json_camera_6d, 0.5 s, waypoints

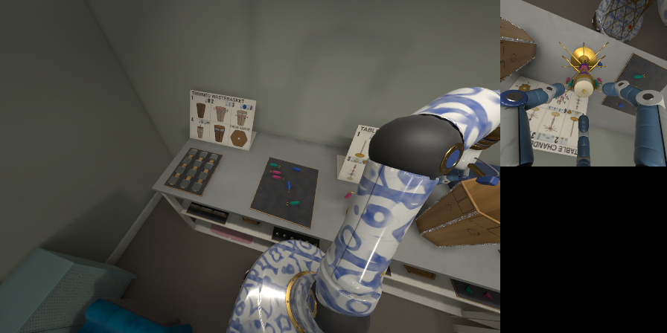R 530 32 523, 0 61 79, -89 -36 28, 63, tips 0 -39 142, 34 20 142, -35 20 142. Base. Head 20 52. Camera 1607, 0 -61 -79
{"arm": {"position": [0.530, 0.032, 0.523], "rotation": [-0.461, 0.702, -0.543, -0.887, -0.365, 0.282], "gripper": 0.063, "thumb": [0.000, -0.039, 0.142], "index": [0.034, 0.020, 0.142], "middle": [-0.035, 0.020, 0.142]}, "base": [0.000, 0.000, 0.000], "head": [0.348, 0.908]}

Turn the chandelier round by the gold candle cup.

{"arm": {"position": [0.530, 0.068, 0.571], "rotation": [-0.460, 0.700, -0.546, -0.888, -0.357, 0.291], "gripper": 0.062, "thumb": [0.000, -0.040, 0.142], "index": [0.034, 0.020, 0.141], "middle": [-0.034, 0.019, 0.141]}, "base": [0.000, 0.000, 0.000], "head": [0.347, 0.908]}
